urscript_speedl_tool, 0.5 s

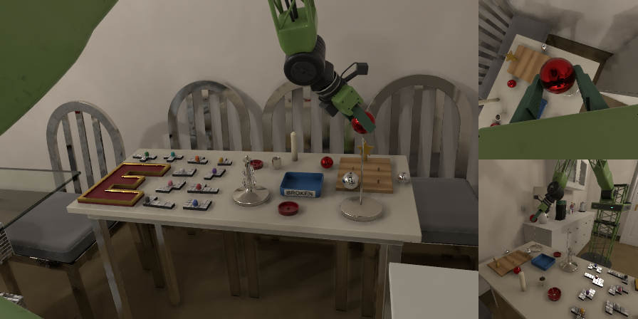R 274 358 940, 60 77 21, 33 0 -94, 54. Base. Camera 601, -4 41 91, 100 10 0

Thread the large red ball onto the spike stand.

speedl(in_tool([-0.009, 0.011, 0.004, 0.00, 0.00, 0.00]), a=5)
rq_move(136)
set_base([0.000, 0.000, 0.000])
